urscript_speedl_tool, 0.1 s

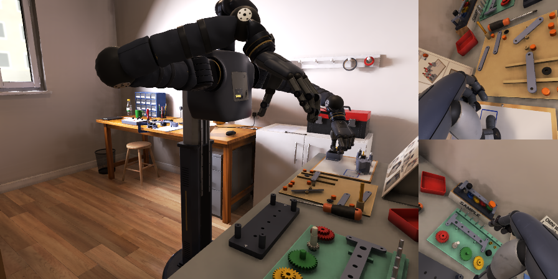R 171 74 574, 0 100 0, 81 0 -59, 96, tips 15 -12 123, 21 106 124, 4 106 125, -13 107 122, -28 104 102. L 527 297 1030, 1 100 1, 3 -1 100, 15, tips 17 -26 107, 17 -68 108, 6 -43 74, -10 -40 66, -21 -39 59. Base. Camera 388, 0 22 97, 100 0 0

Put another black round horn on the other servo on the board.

speedl(in_tool([0.000, 0.000, 0.000, 0.00, 0.00, 0.00]), a=5) # right
rq_move(0) # right
set_thumb([0.000, 0.000, 0.000]) # right
set_index([0.000, 0.000, 0.000]) # right
set_middle([0.000, 0.000, 0.000]) # right
set_ring([0.000, 0.000, 0.000]) # right
set_little([0.000, 0.000, 0.000]) # right
speedl(in_tool([0.120, -0.246, 0.026, 0.06, -0.02, -0.07]), a=5) # left
rq_move(215) # left
set_thumb([0.000, 0.000, 0.000]) # left
set_index([0.000, 0.000, 0.000]) # left
set_middle([0.000, 0.000, 0.000]) # left
set_ring([0.000, 0.000, 0.000]) # left
set_little([0.000, 0.000, 0.000]) # left
set_base([0.000, 0.000, 0.00])
